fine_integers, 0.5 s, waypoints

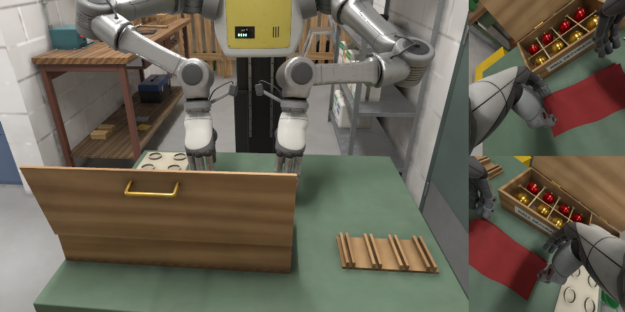R 624 -90 80, -29 8 -95, 96 0 -30, 49, tips 13 18 134, 25 84 136, 7 84 135, -11 84 131. L 616 85 80, -29 -7 -95, -96 -1 30, 50, tips 13 -18 134, 25 -84 135, 6 -84 135, -11 -84 131. Base. Camera 1416 73 539, -88 -12 -47, -11 99 -3
62391,-8990,7981,-20387,-20115,2224,4948,1323,1791,13383,2490,8357,13559,676,8360,13539,-1132,8398,13126,61564,8519,8002,20495,-20131,-2382,4983,1318,-1769,13397,2451,-8352,13514,636,-8391,13526,-1133,-8449,13132,0,0,0

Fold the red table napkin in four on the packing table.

61436,-7559,8823,-18357,-23475,1384,8194,1016,36,13387,2494,10163,13567,680,10171,13542,-1136,10227,13133,60999,12295,9726,19612,-22208,-1613,4975,1302,-1769,13396,2433,-8419,13503,637,-8399,13551,-1130,-8454,13128,1,0,0
